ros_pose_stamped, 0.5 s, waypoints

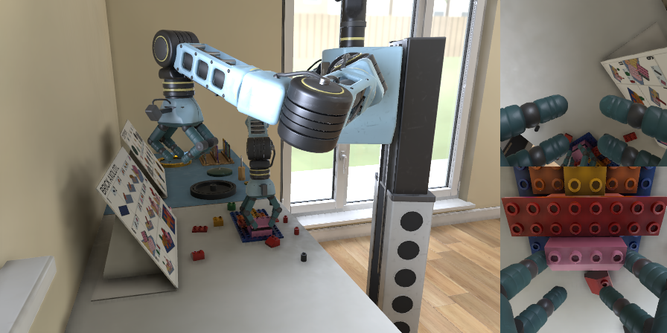R 289 22 55, -4 11 -99, -95 -32 0, 59, tips 18 -36 131, 19 39 131, -19 23 130, -19 -24 130. L 422 340 318, 0 1 -100, 94 -34 0, 22, tips 19 19 109, 19 -19 109, -19 -19 109, -19 19 109. Base. Camera 211 1041 511, 10 -96 -27, -99 -10 -1
right_pose: {position: {x: 0.2891, y: 0.0220, z: 0.0555}, orientation: {x: -0.812, y: 0.580, z: 0.047, w: 0.032}}
right_gripper: {position: 0.0588}
right_thumb: {thumb_x: 0.0185, thumb_y: -0.0357, thumb_z: 0.1310}
right_index: {index_x: 0.0186, index_y: 0.0393, index_z: 0.1311}
right_middle: {middle_x: -0.0186, middle_y: 0.0228, middle_z: 0.1296}
right_ring: {ring_x: -0.0186, ring_y: -0.0240, ring_z: 0.1299}
left_pose: {position: {x: 0.4217, y: 0.3399, z: 0.3177}, orientation: {x: -0.818, y: -0.576, z: -0.002, w: 0.002}}
left_gripper: {position: 0.0221}
left_thumb: {thumb_x: 0.0185, thumb_y: 0.0191, thumb_z: 0.1092}
left_index: {index_x: 0.0186, index_y: -0.0192, index_z: 0.1091}
left_middle: {middle_x: -0.0186, middle_y: -0.0191, middle_z: 0.1089}
left_ring: {ring_x: -0.0186, ring_y: 0.0194, ring_z: 0.1093}
base: {forward: 0.0000, left: 0.0000, turn_left: 0.000}

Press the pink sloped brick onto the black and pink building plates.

right_pose: {position: {x: 0.2902, y: 0.0209, z: 0.0504}, orientation: {x: -0.812, y: 0.581, z: 0.047, w: 0.032}}
right_gripper: {position: 0.0430}
right_thumb: {thumb_x: 0.0185, thumb_y: -0.0207, thumb_z: 0.1288}
right_index: {index_x: 0.0186, index_y: 0.0143, index_z: 0.1270}
right_middle: {middle_x: -0.0186, middle_y: 0.0120, middle_z: 0.1267}
right_ring: {ring_x: -0.0186, ring_y: -0.0138, ring_z: 0.1273}
left_pose: {position: {x: 0.4221, y: 0.3396, z: 0.3177}, orientation: {x: -0.818, y: -0.576, z: -0.002, w: 0.002}}
left_gripper: {position: 0.0223}
left_thumb: {thumb_x: 0.0185, thumb_y: 0.0188, thumb_z: 0.1091}
left_index: {index_x: 0.0186, index_y: -0.0195, index_z: 0.1092}
left_middle: {middle_x: -0.0186, middle_y: -0.0194, middle_z: 0.1091}
left_ring: {ring_x: -0.0186, ring_y: 0.0194, ring_z: 0.1094}
base: {forward: 0.0001, left: 0.0000, turn_left: 0.000}
